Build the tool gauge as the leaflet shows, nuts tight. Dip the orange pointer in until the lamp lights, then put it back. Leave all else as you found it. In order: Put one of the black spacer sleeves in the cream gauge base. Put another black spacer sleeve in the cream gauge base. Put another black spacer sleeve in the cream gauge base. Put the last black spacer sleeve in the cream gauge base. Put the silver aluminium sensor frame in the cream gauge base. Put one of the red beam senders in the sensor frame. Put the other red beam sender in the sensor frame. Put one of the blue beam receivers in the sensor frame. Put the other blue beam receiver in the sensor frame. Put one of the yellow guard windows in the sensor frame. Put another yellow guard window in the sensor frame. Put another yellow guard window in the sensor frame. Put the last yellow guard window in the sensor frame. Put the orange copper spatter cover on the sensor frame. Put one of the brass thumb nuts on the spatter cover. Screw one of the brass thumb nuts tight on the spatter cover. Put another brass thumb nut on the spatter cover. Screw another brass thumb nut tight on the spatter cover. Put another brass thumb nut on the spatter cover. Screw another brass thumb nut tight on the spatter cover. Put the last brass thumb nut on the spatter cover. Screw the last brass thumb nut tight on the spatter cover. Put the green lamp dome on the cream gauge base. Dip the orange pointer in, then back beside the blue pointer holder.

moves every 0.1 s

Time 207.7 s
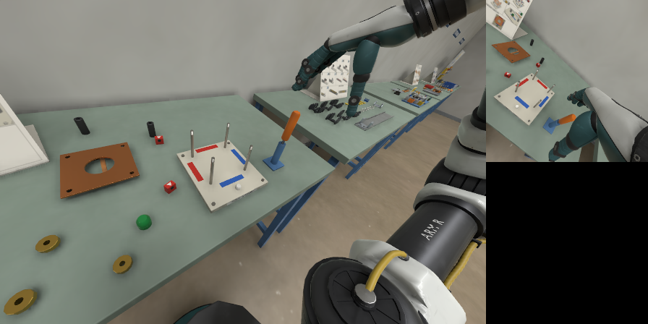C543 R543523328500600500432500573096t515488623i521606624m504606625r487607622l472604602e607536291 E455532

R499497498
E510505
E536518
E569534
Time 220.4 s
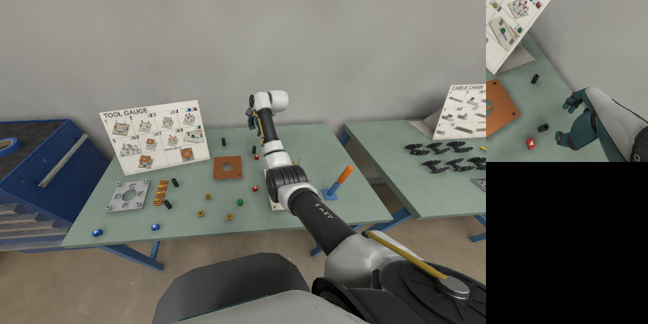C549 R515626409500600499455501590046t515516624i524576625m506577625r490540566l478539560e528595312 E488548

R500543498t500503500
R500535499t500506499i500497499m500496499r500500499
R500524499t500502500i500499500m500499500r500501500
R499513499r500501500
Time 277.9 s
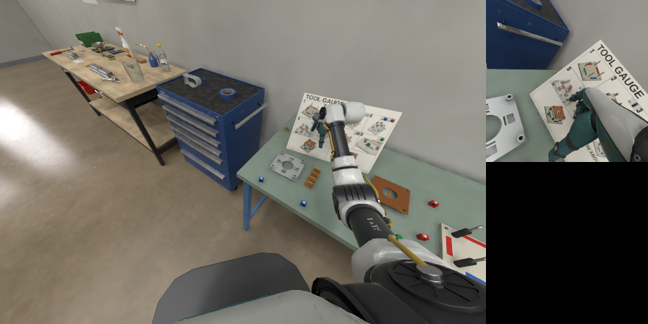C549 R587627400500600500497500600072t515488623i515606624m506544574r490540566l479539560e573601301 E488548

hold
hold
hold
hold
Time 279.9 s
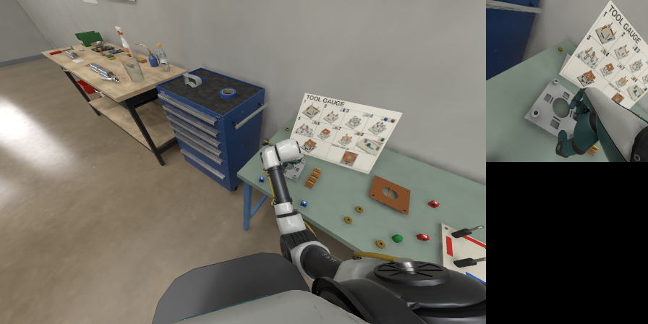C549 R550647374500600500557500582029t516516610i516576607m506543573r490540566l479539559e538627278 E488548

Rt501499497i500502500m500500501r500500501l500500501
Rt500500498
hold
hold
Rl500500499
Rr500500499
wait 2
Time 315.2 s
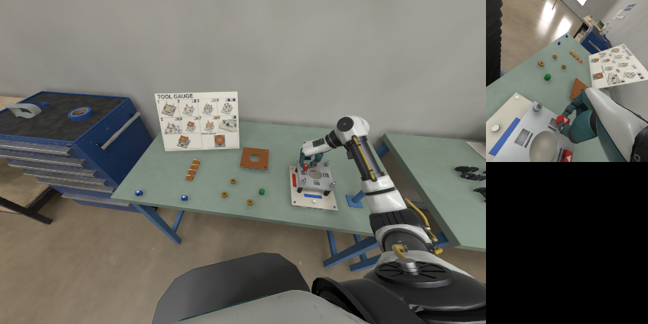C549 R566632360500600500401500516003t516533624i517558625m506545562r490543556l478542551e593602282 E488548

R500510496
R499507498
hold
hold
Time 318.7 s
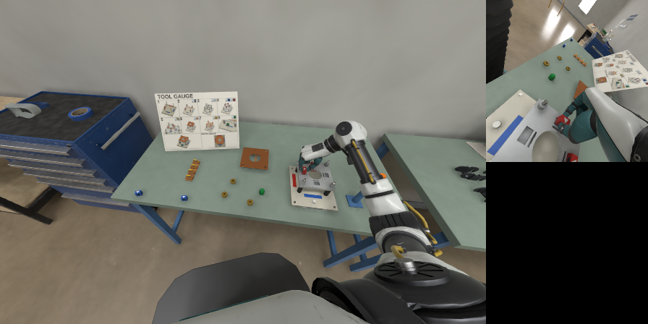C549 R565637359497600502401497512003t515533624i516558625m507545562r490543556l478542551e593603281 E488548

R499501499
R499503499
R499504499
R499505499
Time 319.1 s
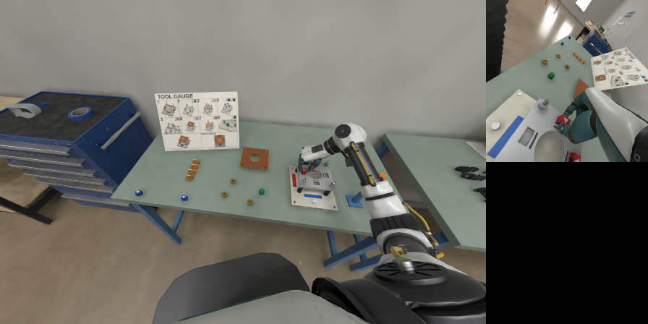C549 R565638359498600503401497514003t515533624i516558625m507545562r490543556l478542551e593604280 E488548

hold
hold
hold
Rt501513496i502487496
R499497499t500504499i501496499
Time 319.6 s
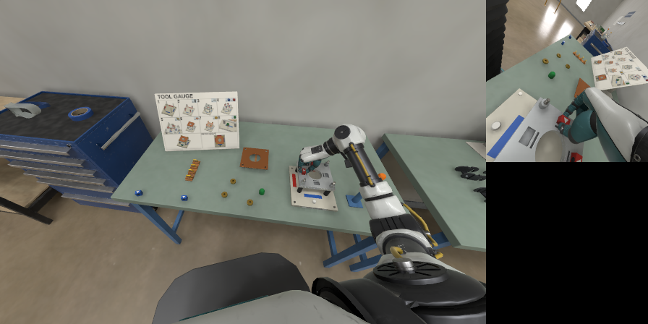C549 R565639359498600503401497514004t515533624i516558625m507545562r490543556l478542551e593604280 E488548

R499496499t500499500i500501500
R499494499t500497500i500503500
R499488500t500495500i499504500
R499481500499500499500t500488500i499513499m500499505r500498503l500499504
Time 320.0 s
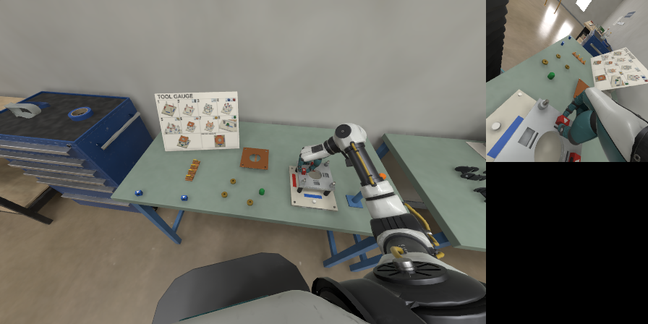C549 R565637359497600503401497514008t515530624i516561626m507545562r490543556l478542551e593603280 E488548

R499477499t500492500i499510499m500499504r500497504l500499503
R499478499498500498500i500507500m500499507r500500505l501498505
R499482499m500500506r500499503l500500503
R498487500499500499500m500500506r500500502l500500503
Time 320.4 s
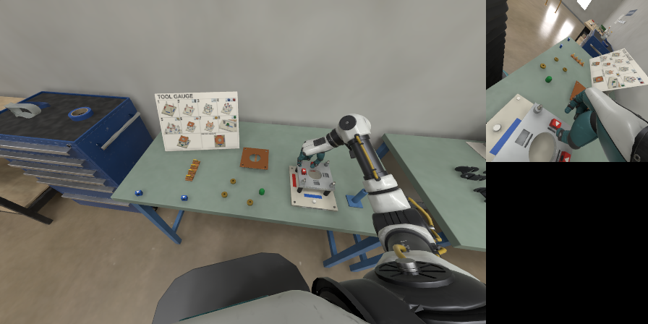C549 R565629359500600501401499514021t515522624i515572625m507544570r490541561l478540556e594601282 E488548

R499493499m500499503r500500502l500500503
Rm500500502r500500502l500500502
Rr500500502l501500501
Rr500500502l501500501
Rr500500502
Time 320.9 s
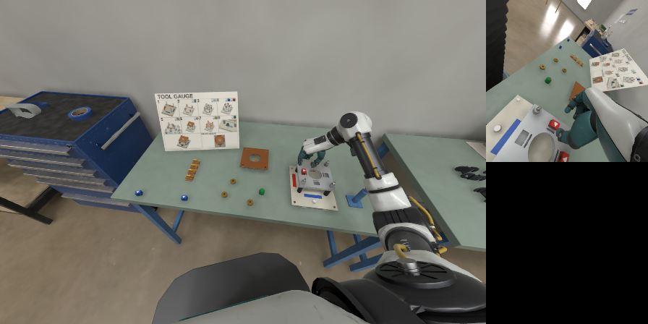C549 R565628359500600500401500514021t515522624i515572626m507544574r490541565l479540559e594600283 E488548

Rl500499501 B500501503
B500503512
B500507525
B500511538
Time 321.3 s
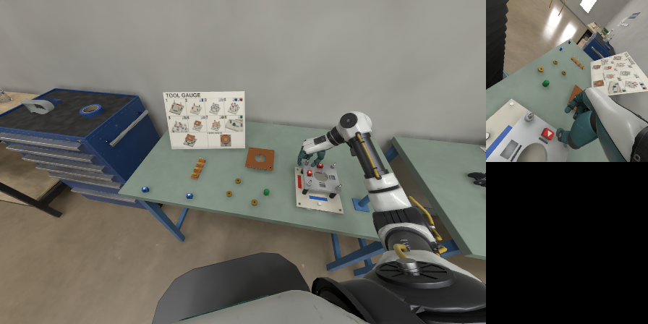C549 R565628359500600500401500514021t515522624i515572626m507544574r490541566l478539560e594600281 E488548

B499515550
B499517559
B499519566
B499521572
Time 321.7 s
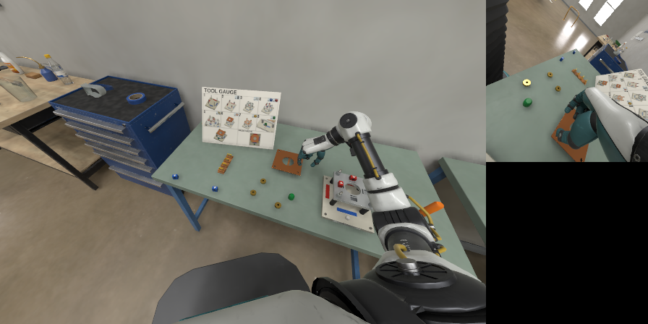C549 R565628359500600500401500514021t515522624i515572626m507544574r490541566l478539560e596601280 E488548

B498522575
B498521574
B499520570
B499519566
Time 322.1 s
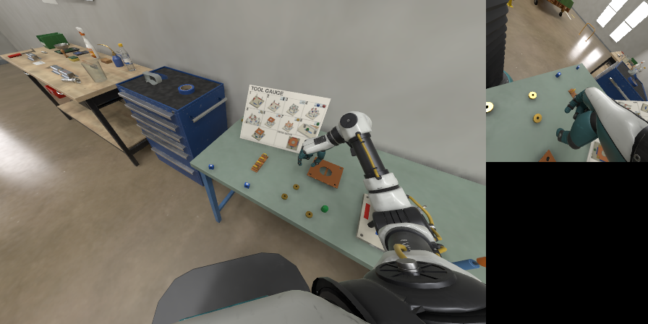C549 R566628359500600500401500514021t515522624i515572626m507544574r490541566l478539560e597600280 E488548

B499517559
B499514550
B499510537
B500507525
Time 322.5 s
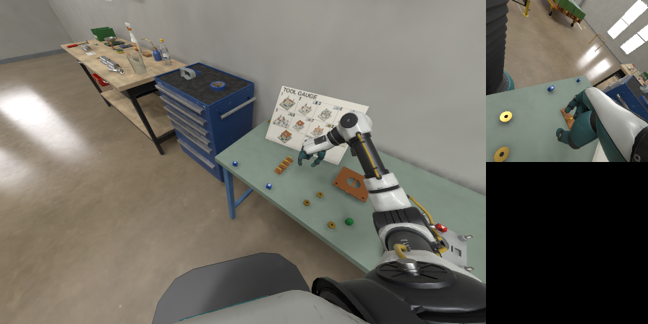C549 R566628359500600500401500514021t515522624i515572626m507544574r490541566l478539560e596600282 E488548

B500503511
hold
hold
hold
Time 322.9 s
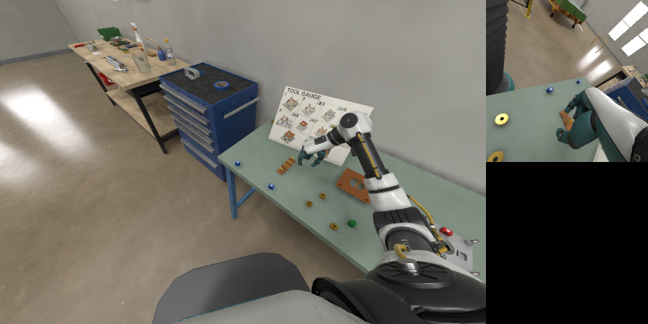C549 R566628359500600500401500514021t515522624i515572626m507544574r490541566l478539560e594600283 E488548

hold
R486503496500504500500t500496500i500503500
R473509494500509500500
R460516490500515500500t500497500
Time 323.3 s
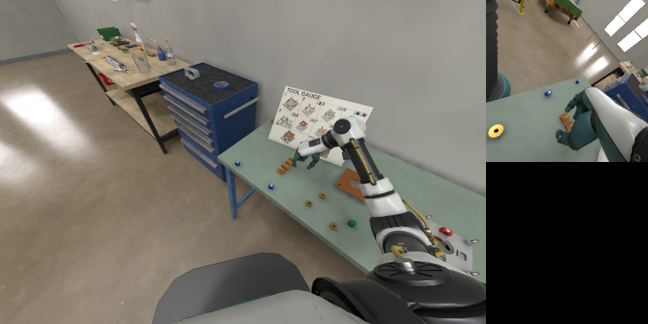C549 R561630358500600500402500520025t515519624i515574626m507544574r490541566l478539560e593603281 E488548

R453518489500518500500
R449520488500518500500
R448520489500518500500
R454519490500517500500
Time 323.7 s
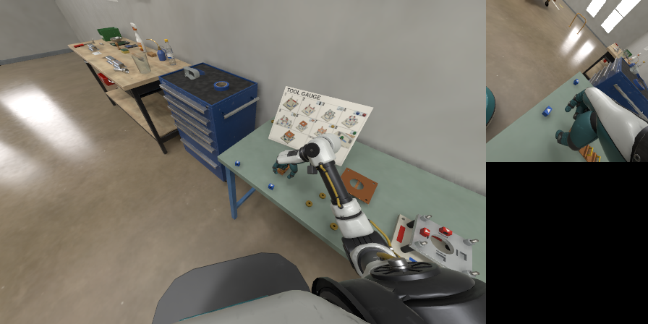C549 R539639354499600500411500546026t515518624i515575626m507544574r490541566l478539560e579618274 E488548

R463516492501514499500
R478515494501508499500
R491513497
R499508499
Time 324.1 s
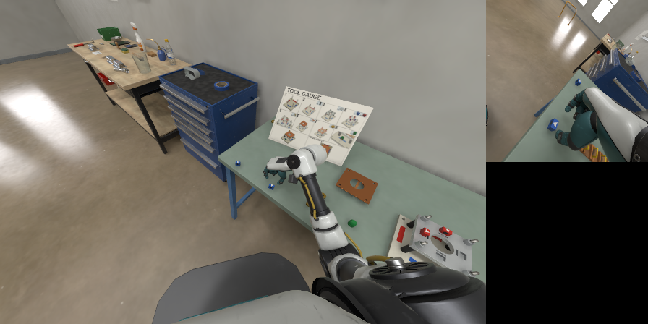C549 R532646352500600500417500555026t515518624i515575626m507544574r490541566l478539560e564627269 E488548

hold
hold
hold
hold
hold
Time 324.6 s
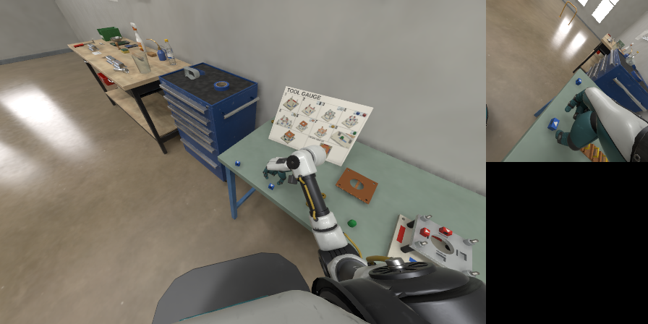C549 R532646352500600500416500555026t515518624i515575626m507544574r490541566l478539560e564627268 E488548

R499508499t500503500i500497500
R499517499499500500500t500508499i500492498m500500499r500500499l501500499
R499521499t500503500i500497499m499500500r500499500l501500500
R499519500t501508499i501492499m500500499r500500499l500500499
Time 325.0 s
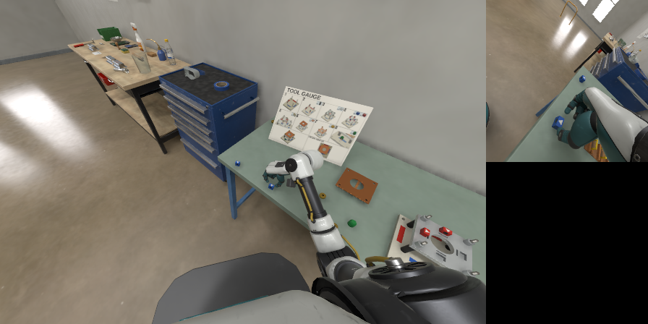C549 R531653352500600499416500555018t515523624i515570624m506544573r490540565l479539559e562628267 E488548

R499514499t500500501i500500501m500500501r500500501l500500501
R499509499t500507499i500494499m500500499r500500499l500500499
Rt499497501i499503501m500500501r500500501l500500501
R499500500
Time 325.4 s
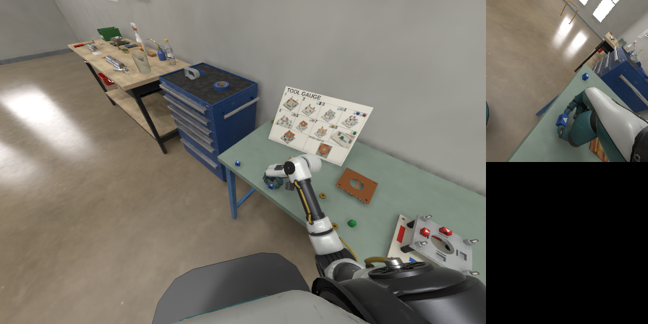C549 R531656352500600499416500555013t515527624i515566625m506544573r490540565l479539559e561629266 E488548

R499499499
hold
hold
Rt500507500i500494500
hold
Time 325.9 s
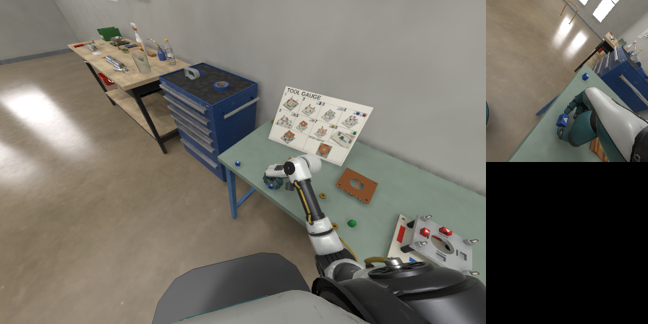C549 R531657352500600499416500555017t515525625i515569626m506544574r490540566l478539560e561629265 E488548

Rt500507500i500493500
Rt501505500i501493500
Rt501504498i501494498l501500499
Rt501511496i502488496m500500498r500500498l501500498
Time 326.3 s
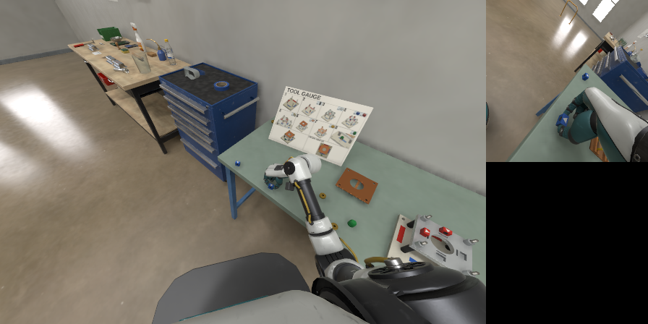C549 R531657352500600499416500555010t515529625i515563626m506544574r490540566l479539560e561629266 E488548

Rt502518494i503484494m500500497r500500497l501500497
Ri502484494m500500497r500500497
R500491500m500500497r500500497l501500497
R499478500t501518495m500500497r500500497
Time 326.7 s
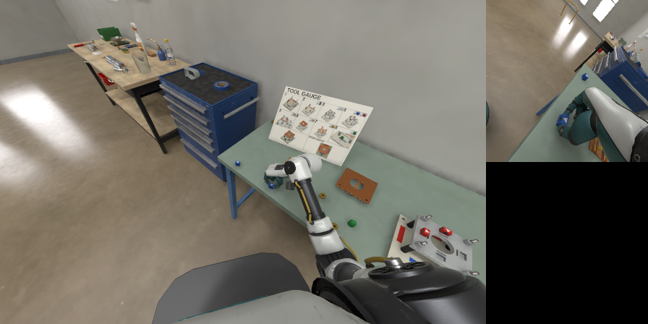C549 R532655352500600499416501555009t515530624i515562625m507544570r490540562l479539556e561629266 E488548

R499469510501504500500m500500497r500500497l500500498
R498468528500511500500m500500497r500500497l500500498
R498470543500516500500
R497471550500518500500i503483495m500500497r500501497l500501498
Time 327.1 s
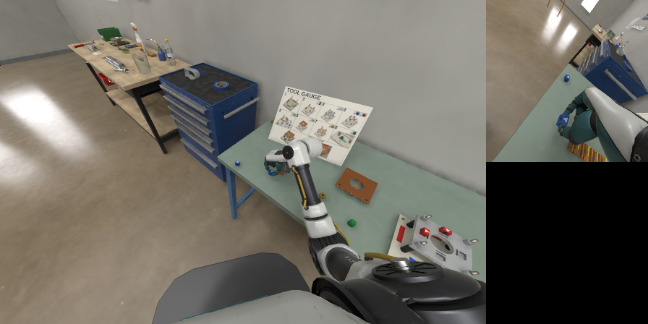C549 R531643365500600500426500567008t515530624i515563625m507544567r490540559l479539554e558626276 E488548

R498472551501518500500
R498473550501518500500m500500497l500501498
R498473549501518500500
R498473548501518499500t502517495m500501498r499501499l500501499
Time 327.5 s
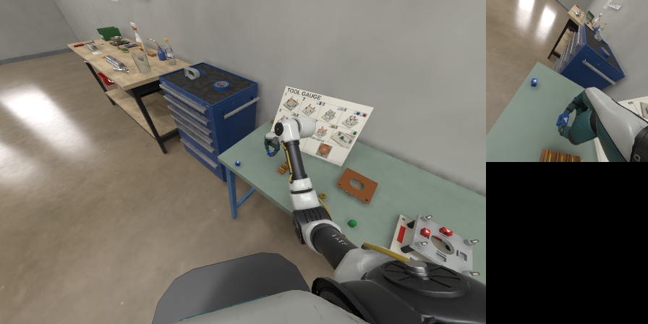C549 R531632385499600500445500584008t514531624i516563626m507544563r490541557l479540552e548618292 E488548

R498476544501517499500
R498480537501514500500
R499484527501511500500i502483494r500502499l500501500
R499489516501507499500
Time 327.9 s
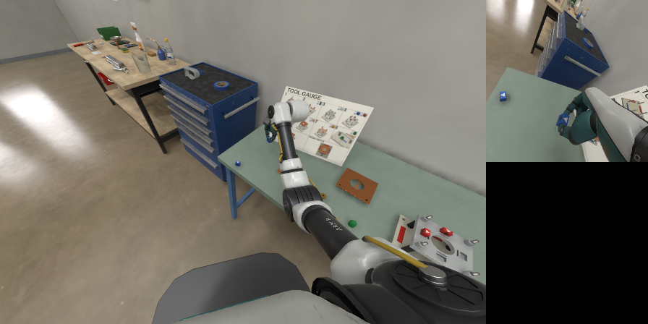C549 R531625399499600500461500592009t514531624i515563626m507545563r490543556l478542551e541608304 E488548

R499494507
hold
R500498500
hold
R499498499500501500500
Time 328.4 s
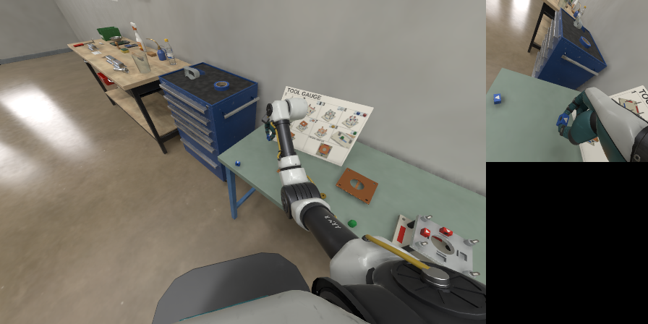C549 R531625401500600500463500593009t514530624i515563626m507545563r490543556l478542551e539606305 E488548

hold
hold
hold
B500500496
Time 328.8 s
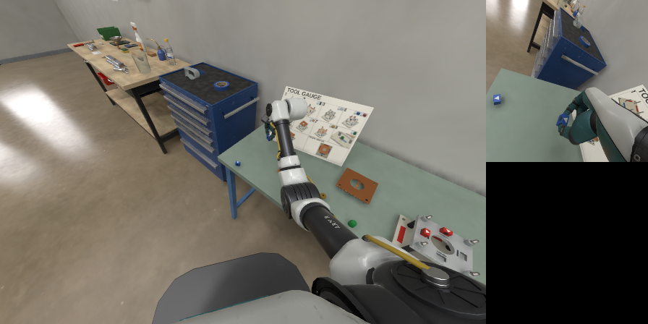C549 R531625401500600500464500593009t514530624i515563626m507545563r490543556l478542551e539606305 E488548

B501500488
B501500479
B501499470
B502499462
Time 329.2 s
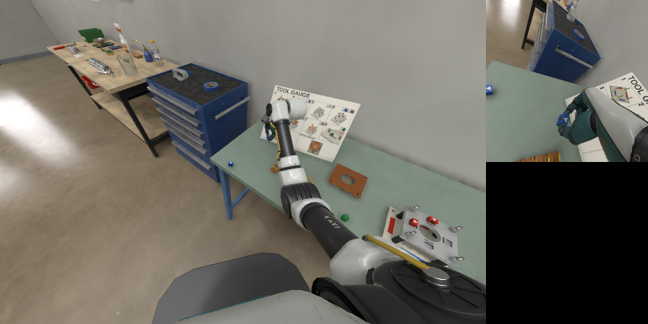C549 R531625401500600500464500593009t514530624i515563626m507545563r490543556l478542551e538606306 E488548

B502499454
B502499447
B503499441
B504498434
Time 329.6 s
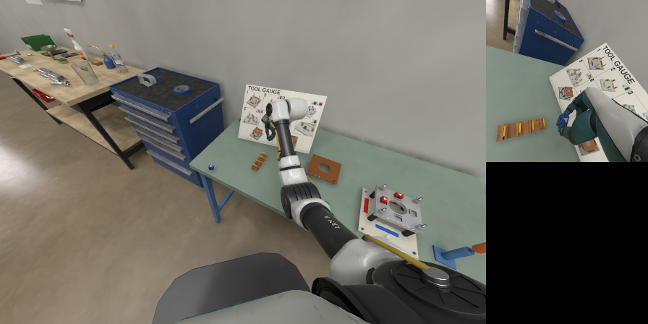C549 R531624401500600500464500593009t514530624i515563626m507545563r490543556l478542551e537606306 E488548

B503498430
B503498426
B504499423
B504498421
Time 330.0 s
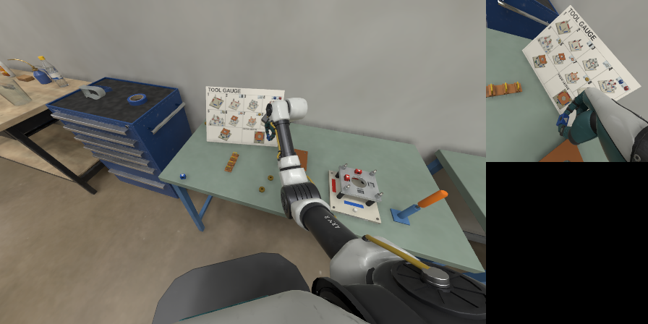C549 R531625401500600500464500593009t514530624i515563626m507545563r490543556l478542551e537606306 E488548

B504498418
B504498418
B504498420
B503498422
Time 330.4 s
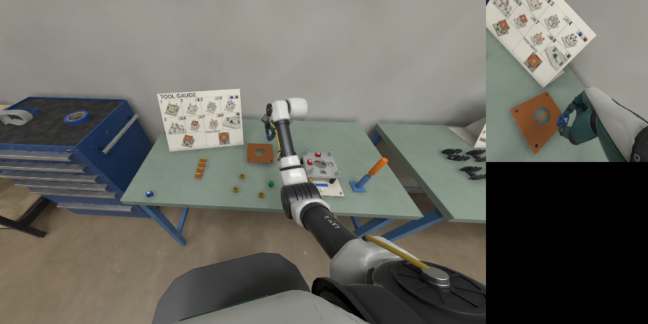C549 R531625401500600500464500593009t514530624i515563626m507545563r490543556l478542551e537606306 E488548

B503499425
B503499428
Rt503517495 B503498431
B503498436
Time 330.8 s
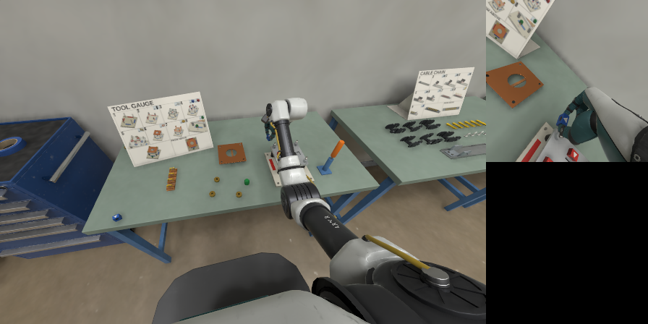C549 R531624401500600500464500593009t515530624i515563626m507545563r490543556l478542551e537606306 E488548

B503499443
B503499451
B502499457
B501499465
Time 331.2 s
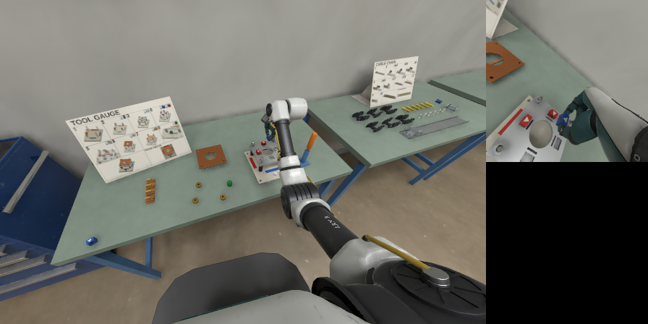C549 R531625401500600500464500593009t515530624i515563626m507545563r490543556l478542551e538606306 E488548

B501500474
B501500482
B501500491
hold
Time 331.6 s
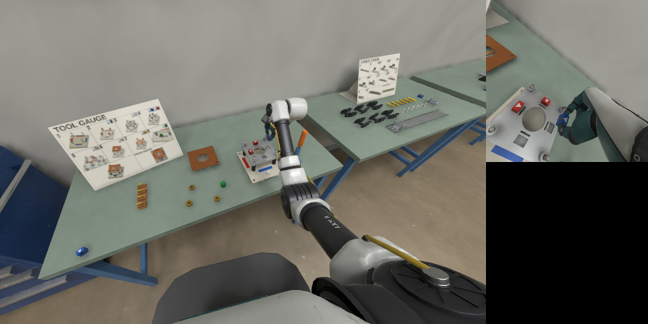C549 R531625401500600500464500593009t515530624i515563626m507545563r490543556l478542551e539606305 E488548

hold
hold
hold
R501507497
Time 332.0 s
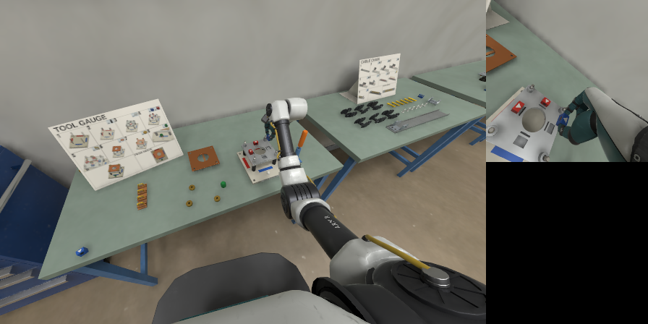C549 R531625401500600500464500593009t515530624i515563626m507545563r490543556l478542551e539606305 E488548

R503515497
R504521497
R503519497
R501515497
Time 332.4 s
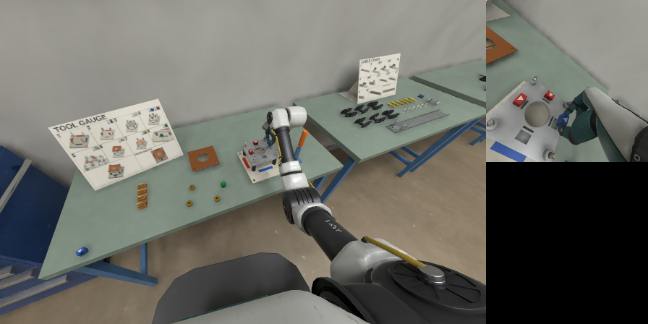C549 R532633400500600500464500593009t515530624i515563626m507545563r490543556l478542551e540609303 E488548

R499510498
hold
R499500499
hold
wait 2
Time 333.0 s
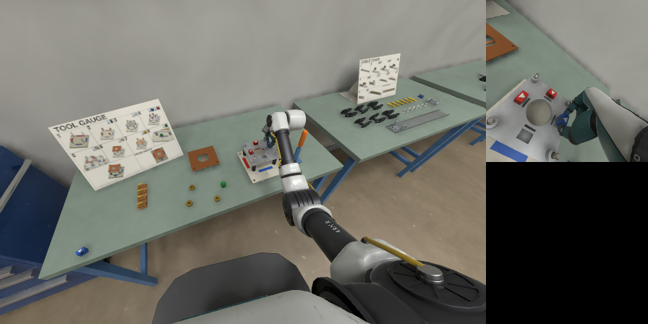C549 R532635400500600500464500593009t515530624i515563626m507545563r490543556l478542551e541610302 E488548

hold
R500498498
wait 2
Rt501517495i503483494
hold
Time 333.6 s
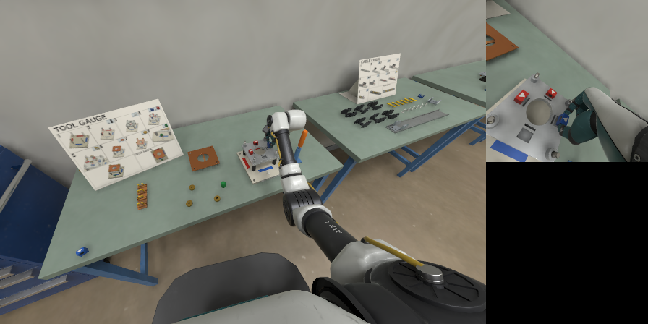C549 R533635400500600500464500593009t515530624i515563625m507545563r490543556l478542551e541610302 E488548

hold
hold
hold
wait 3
R499501499500501500500
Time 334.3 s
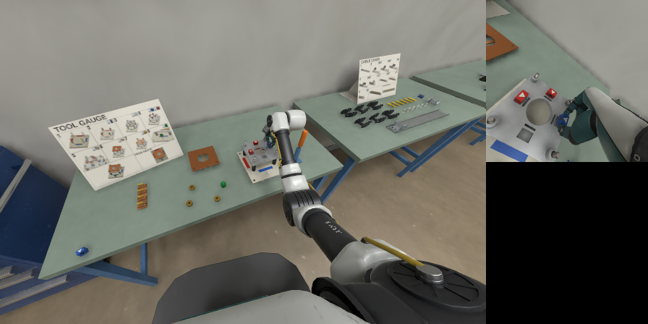C549 R533635400500600500464500593009t515530624i515563625m507545563r490543556l478542551e541610302 E488548

R498504499
R498505499500501499500
R499504499
R500504499
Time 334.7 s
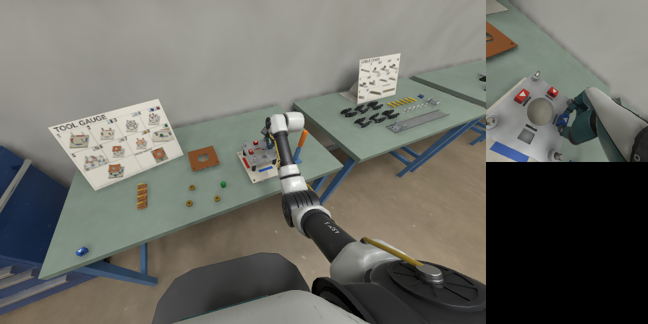C549 R532638400501600500465500594009t515530624i515563625m507545563r490543556l478542551e540610301 E488548

R500505499
hold
R499500498
hold
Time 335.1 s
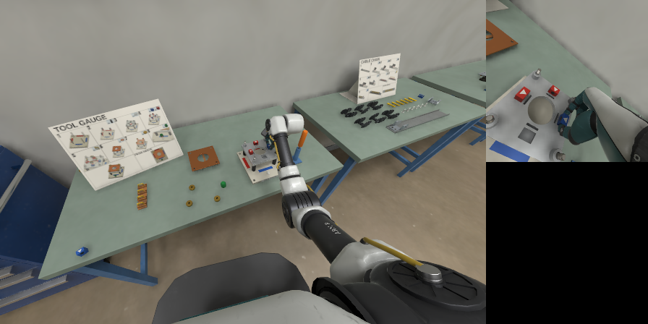C549 R532640400501600500465500594009t515530624i515563625m507545563r490543556l478542551e540611301 E488548

hold
R499498499
Rt501509498i501491498
R499497499t501500500i500499500
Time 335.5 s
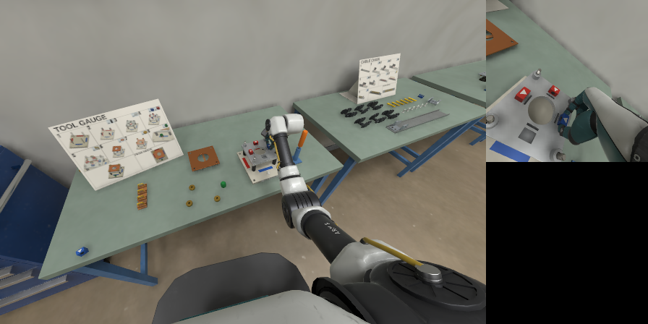C549 R532639400501600500465500594010t515530625i515563626m507545563r490543556l478542551e540611301 E488548

R499496499t500498500i500502500
R499496499t500496500i500504500
R499492499t500493500i500508500m500500502r500499502l500499501
R499484499m500497504r500496504l501498505
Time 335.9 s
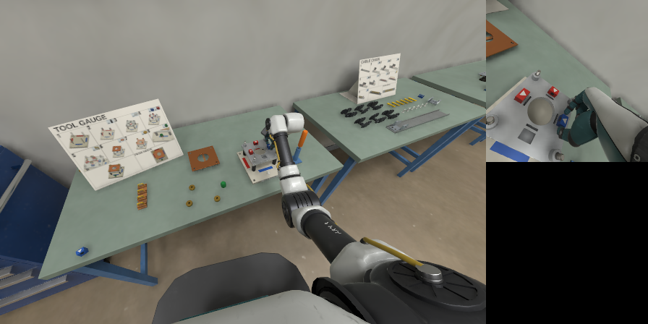C549 R532638400500600500465500594019t515524625i515570626m507545564r490542557l478541552e540610301 E488548

R500477499t500497500i500503500m500498507r500499505l500499503
R500476499m500499507r500499503l501498503
R499479498m499500506r500501504l501498503
R499485499m499501504
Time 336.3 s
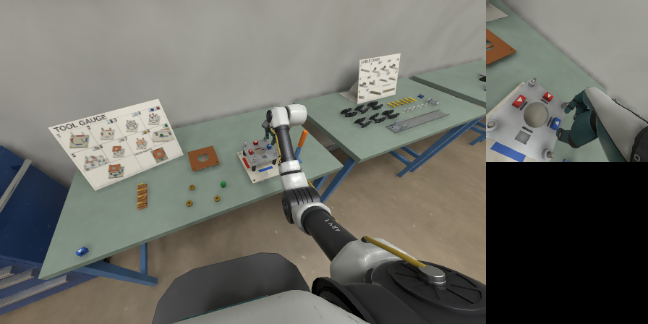C549 R532629400501600500465500594020t515522625i515571626m506543572r490541562l479538557e540608303 E488548

R499491499m500500502r500501503
Rm500501502r500500502l500500501
Rl500500501
Rr500499501
Rr500499501l500501501
hold
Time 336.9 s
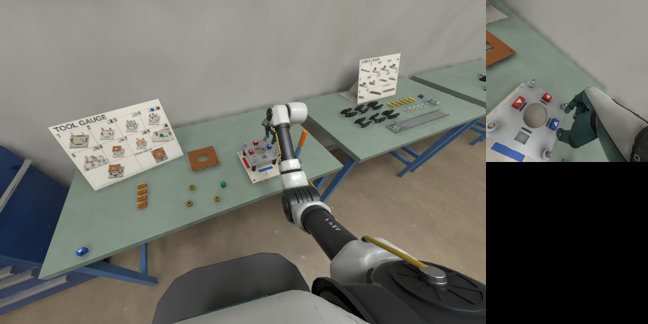C549 R532628400501600500465500594020t515522625i515571626m506544574r490541565l479538559e540608304 E488548

B500500503
B500500510
B500501517
B501501524
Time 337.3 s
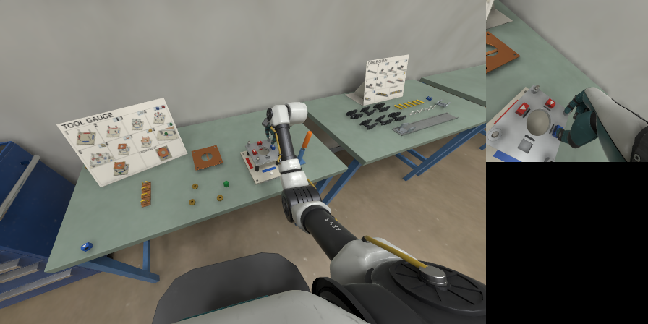C549 R532628400500600500465500594020t515522625i515571626m506544574r490540566l478539559e540608303 E488548

B501502531
B501502538
B501502544
B501502550
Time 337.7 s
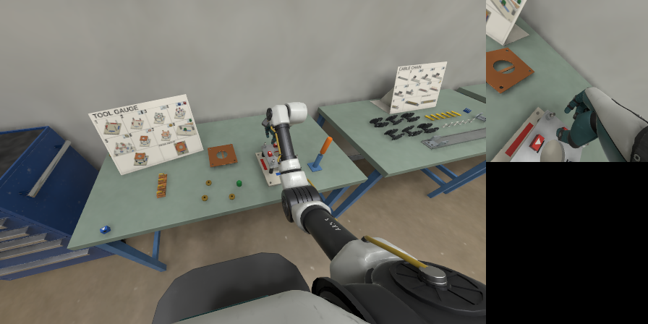C549 R532628400501600500465500594020t515522625i515571626m506544574r490540566l478539559e541608303 E488548

B501503555
B501503560
B501503565
B501503570
